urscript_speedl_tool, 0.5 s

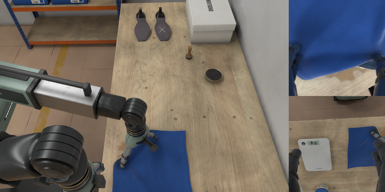R -132 572 158, 0 100 0, 1 0 100, 126, tips 0 -75 146, 12 74 147, -12 74 147. L -43 811 390, 0 100 0, -71 0 -70, 126, tips 0 75 145, 12 -74 146, -12 -74 146. Camera 829, -2 79 62, 100 3 0

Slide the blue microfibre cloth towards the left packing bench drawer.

speedl(in_tool([0.000, 0.000, 0.000, 0.00, 0.00, 0.00]), a=5) # right
rq_move(0) # right
set_thumb([0.000, 0.000, 0.000]) # right
set_index([0.000, 0.000, 0.000]) # right
set_middle([0.000, 0.000, 0.000]) # right
speedl(in_tool([-0.017, -0.007, 0.000, 0.00, 0.00, 0.00]), a=5) # left
rq_move(0) # left
set_thumb([0.000, 0.000, 0.000]) # left
set_index([0.000, 0.000, 0.000]) # left
set_middle([0.000, 0.000, 0.000]) # left
